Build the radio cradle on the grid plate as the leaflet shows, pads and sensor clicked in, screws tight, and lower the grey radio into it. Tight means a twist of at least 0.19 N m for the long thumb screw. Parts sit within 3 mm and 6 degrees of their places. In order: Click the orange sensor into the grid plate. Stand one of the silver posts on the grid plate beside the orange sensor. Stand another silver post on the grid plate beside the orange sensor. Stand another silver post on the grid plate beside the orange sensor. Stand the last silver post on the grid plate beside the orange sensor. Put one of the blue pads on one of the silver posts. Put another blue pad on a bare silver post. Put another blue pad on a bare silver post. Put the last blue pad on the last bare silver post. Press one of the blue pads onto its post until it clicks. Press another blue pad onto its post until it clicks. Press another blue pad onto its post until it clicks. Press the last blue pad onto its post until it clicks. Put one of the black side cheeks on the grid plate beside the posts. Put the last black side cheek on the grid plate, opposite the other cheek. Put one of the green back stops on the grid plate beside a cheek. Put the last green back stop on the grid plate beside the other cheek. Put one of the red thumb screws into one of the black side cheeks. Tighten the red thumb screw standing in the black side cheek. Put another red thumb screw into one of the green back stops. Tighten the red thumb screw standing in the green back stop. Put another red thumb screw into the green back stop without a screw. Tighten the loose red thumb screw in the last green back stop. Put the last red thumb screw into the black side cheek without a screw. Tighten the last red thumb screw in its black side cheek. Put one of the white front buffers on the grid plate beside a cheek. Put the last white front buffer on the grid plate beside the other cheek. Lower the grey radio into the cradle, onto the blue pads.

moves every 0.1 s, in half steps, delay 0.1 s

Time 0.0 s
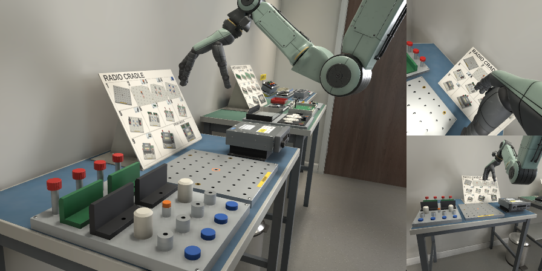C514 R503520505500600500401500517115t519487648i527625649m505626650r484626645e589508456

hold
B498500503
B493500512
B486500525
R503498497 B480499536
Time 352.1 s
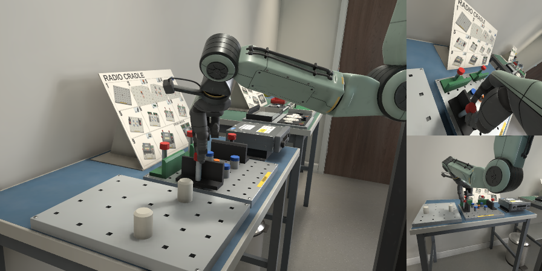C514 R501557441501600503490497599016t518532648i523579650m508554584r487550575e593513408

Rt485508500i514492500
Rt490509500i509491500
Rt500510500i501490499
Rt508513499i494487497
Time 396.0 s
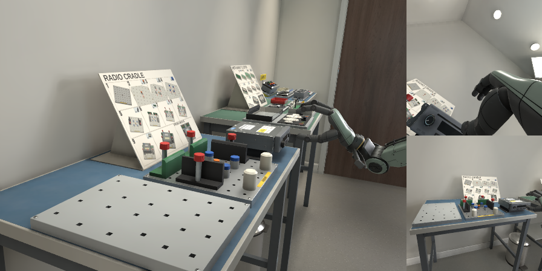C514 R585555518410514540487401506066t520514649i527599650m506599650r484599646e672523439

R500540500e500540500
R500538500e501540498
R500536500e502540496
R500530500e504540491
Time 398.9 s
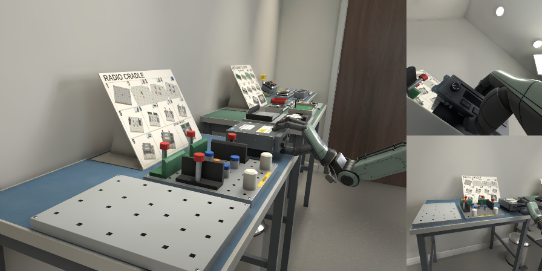C514 R568567525410514540487401506045t520523649i527587650m505588650r484587646e663534452

R500498500502500501500
R500498500501500503500m500489497
R500496500500500504500
R500494500500500504500
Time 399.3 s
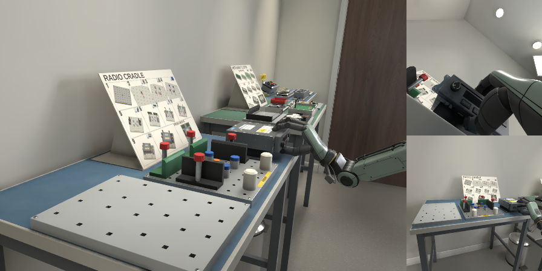C514 R568567525409512541489401505045t520523649i527586650m505587650r484586646e662533453

R500494500502500505500
R502492501502500505500
R502492501501500507500
R500492500503500508500
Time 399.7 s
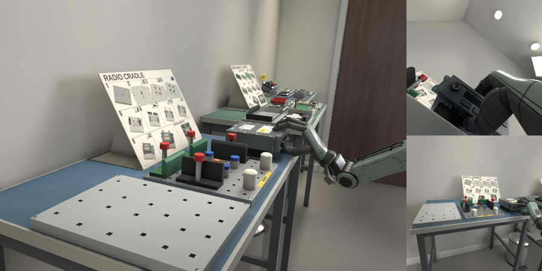C514 R568566525409510540490401504044t520522649i526585649m505586650r484586646e662533454

R500492500
R500492500501500507500
R502490501503500508500
R502492501504500506500
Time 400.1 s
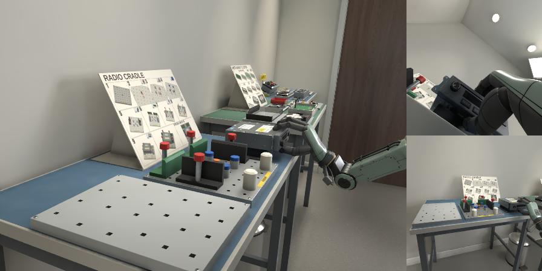C514 R568566525409507540494400503044t520522649i526585649m505585650r484585646e660532456

R502492501503500508500
R501492498
R501490498503502508500
R500488500t502536490i500484496m500492497r500495499
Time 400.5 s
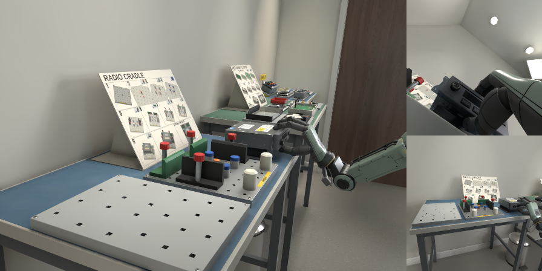C514 R568565525409504541496400501044t520522649i526585649m505585650r484585646e658532458

R500478500503500508500
R500464500
R498448499505500509500
R499434497i501486496m501494498r501495499
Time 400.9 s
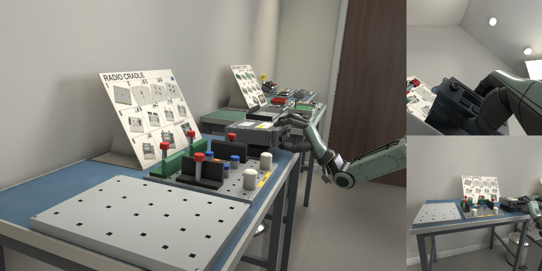C514 R568561526409502541498400501044t520521648i526584649m505584649r483584646e660532456

R496428485504500511500
R489432471504500511500
R478450453
R469472438503498508500
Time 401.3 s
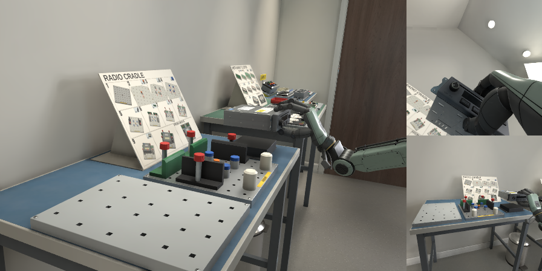C514 R566548522409499541501400500044t520521648i527584649m506584649r484584646e665534447

R461486425
R456490418504498506500
R455492416
R456492414504496506500
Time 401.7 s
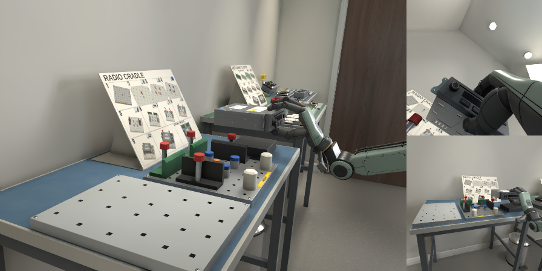C514 R555546503409499540501400500044t520521648i528584649m506584649r484584646e669535440

R456494414
R455494416
R454494418503496503500
R455492416
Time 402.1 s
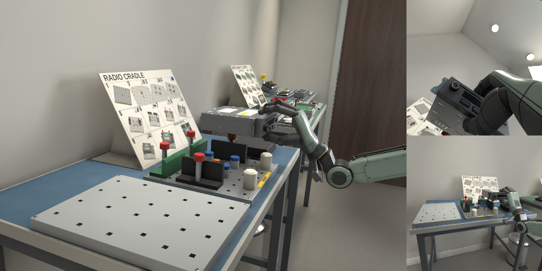C514 R546546487408498539502400500044t520521648i528584649m506584649r484584646e668535439

R458492417
R459492422504496506500
R463494432
R468496444
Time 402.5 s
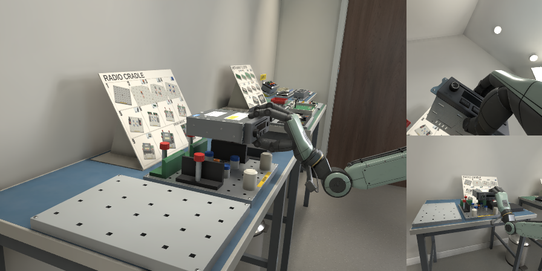C514 R536546469407498538502400499044t520521648i528584649m506584649r484584646e664535438

R478504457503498503500
R485514469
R491522481
R495522491
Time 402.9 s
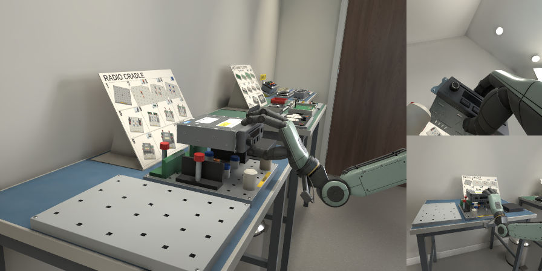C514 R531550460407498537502400499044t520521648i528584649m506584649r484584646e657534438

R499514497
hold
R504494500
hold
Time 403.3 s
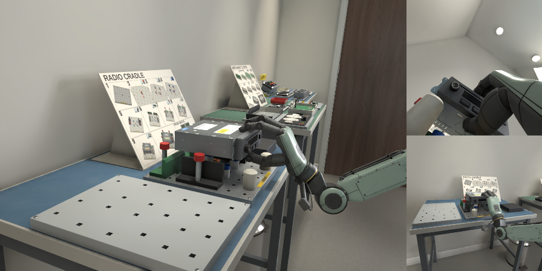C514 R531553460407498537501400499044t520521648i528584649m506584649r484584646e654533438

R503494499504500506500
hold
hold
R502494501i499486497m500495499r500494498
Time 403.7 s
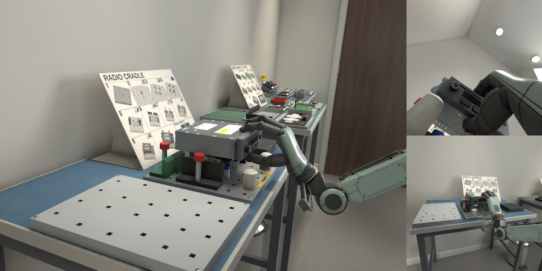C514 R531553460407498537502400498044t520521648i528584649m506584649r484584646e654533438

R504496500502498505500
R504500500
R504506502
R502508501504500506500
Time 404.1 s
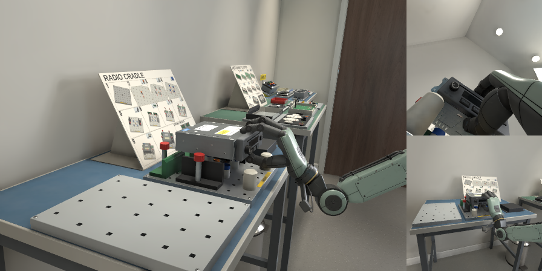C514 R531554460407498536502400499044t520521648i527584650m505584650r484584646e653533438

R503510499
R503510499502500505500
R502508501
R502506501
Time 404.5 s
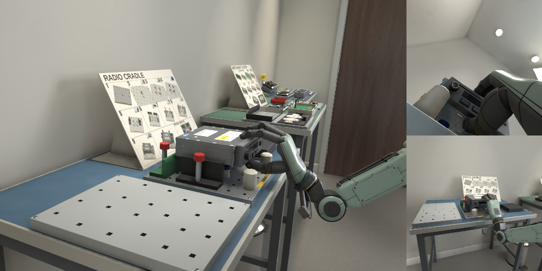C514 R531558460407497536503400498044t520521648i527584650m505584650r484584646e649532438

R503506499
R501502498501500503500
R500500500500500500500
R502500501499500497500
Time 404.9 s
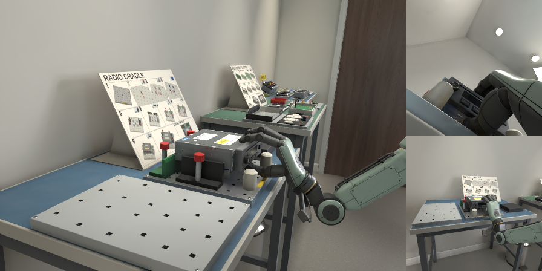C514 R531560460407498536502400499044t520521648i527584650m505584650r484584646e646531439

R504500502498500495500
R503502499497500492500
R503504499497500492500
R503506499497500492500t503538489i500485496
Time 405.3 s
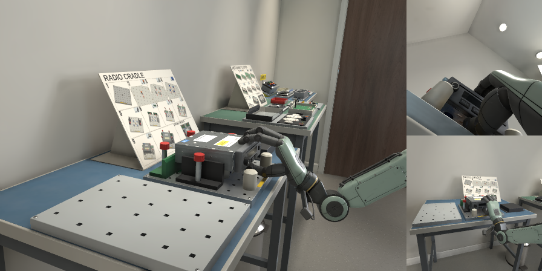C514 R531561460407505536495400501044t520521649i527584650m505584650r484584645e652533438

R502510501497500492500
R500508500497500492500
R500508500497500492500
R500506500496500494500
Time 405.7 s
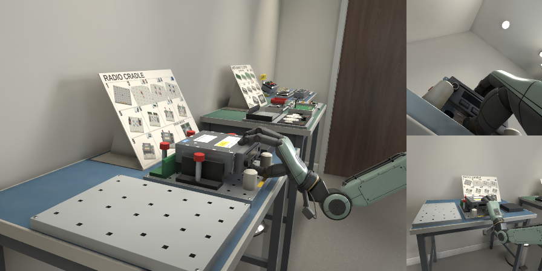C514 R531562460407507536493400501044t520522649i527585649m505585650r484584645e653533438

Rt502537490m500493498r501495499
hold
hold
R498506499495498491500t501522495i500490498m500495499r500497499
R497506501494498489500t500504500i500498500m500499500r500499500
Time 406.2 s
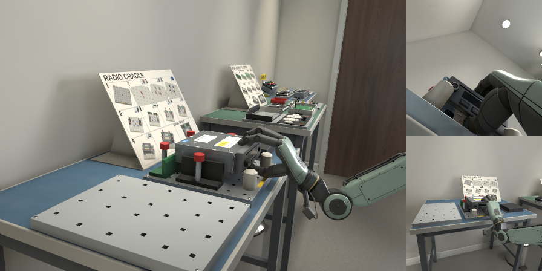C514 R531562460407508536492400502044t520522649i527585649m505586650r484585645e654533438

R499504502495500491500t500499500i500499500m501500500r499500500
R500502500t500499500i500499500m501500500r500500501
R497500501496500494500i500500499m500500499r500501500
Rt500499500i500501500m499501500
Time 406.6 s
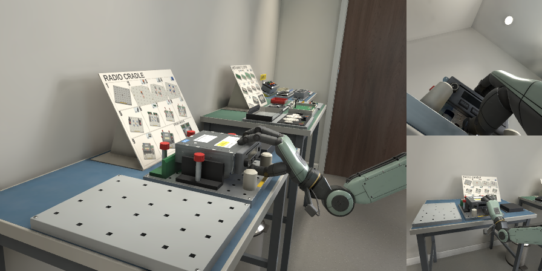C514 R531562460407512536488401504048t520520649i527587650m506587650r484586646e657534437

R500500500t500496499i500503500m499504500r500504499
Rt500494499i500508500m500508500r500508500
Rt500493500i500512500m500510500r500511500
R503498499t500497500i500508500m500506500
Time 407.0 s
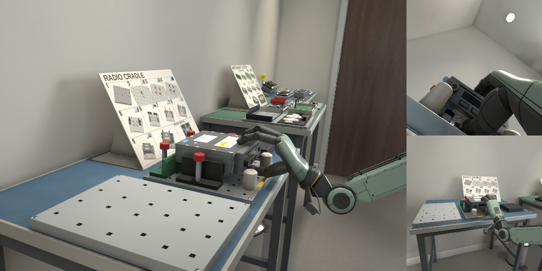C514 R531562460408515536486401505056t519516648i527591650m505592650r484591645e659534437

R516498494i500502500
R533498486t500501500r500501500
R553498476
R567496469
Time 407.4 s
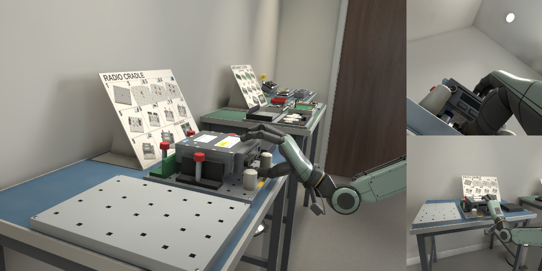C514 R534562458408515536486401505066t519514648i527598650m505598650r484599645e663535437

R572496467
R570496468
R558498474
R541498481
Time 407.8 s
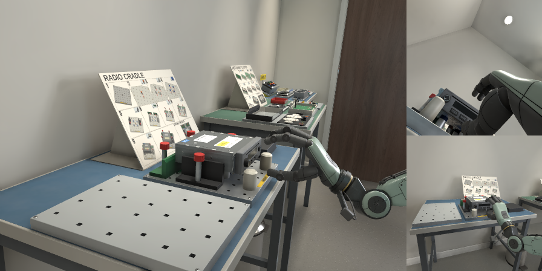C514 R550561451408515536486401505065t519514648i527598650m505598650r484599645e680535436

R522500490
hold
hold
hold
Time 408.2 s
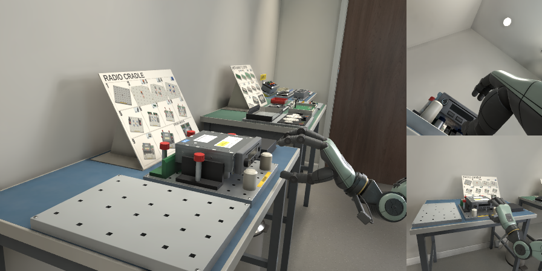C514 R556561449408515536486401505065t519514648i527598650m505598650r484599645e685535437

hold
hold
hold
hold
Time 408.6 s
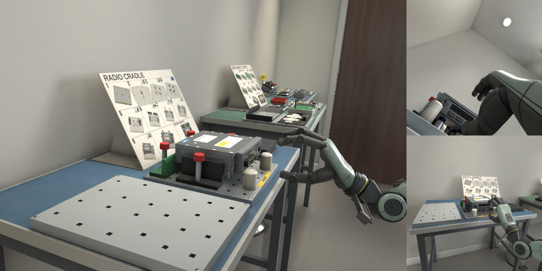C514 R556561449408515536486401505065t519514648i527598650m505598650r484599645e685535437

hold
hold
hold
hold
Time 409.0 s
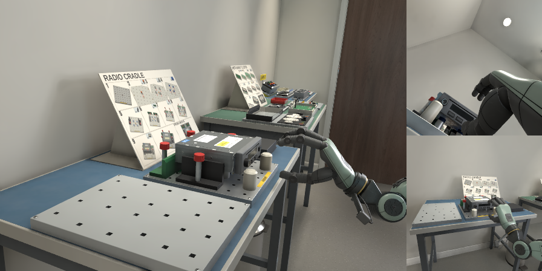C514 R556561449408515536486401505065t519514648i527598650m505598650r484599645e685535437

done
